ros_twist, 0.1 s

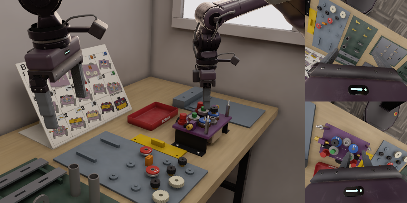R 470 -248 149, -10 0 -100, -49 87 5, 34. L 523 287 303, -4 -14 -99, -36 92 -12, 110. Base. Camera 85 652 541, 51 -77 -38, -82 -57 3

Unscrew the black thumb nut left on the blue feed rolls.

right_twist: {linear: {x: 0.001, y: -0.177, z: -0.009}, angular: {x: -0.12, y: -0.21, z: -2.03}}
right_gripper: {position: 0.034}
left_twist: {linear: {x: 0.000, y: 0.000, z: 0.000}, angular: {x: 0.00, y: 0.00, z: 0.00}}
left_gripper: {position: 0.110}
cmd_vel: {linear: {x: 0.000, y: 0.000}, angular: {z: 0.00}}
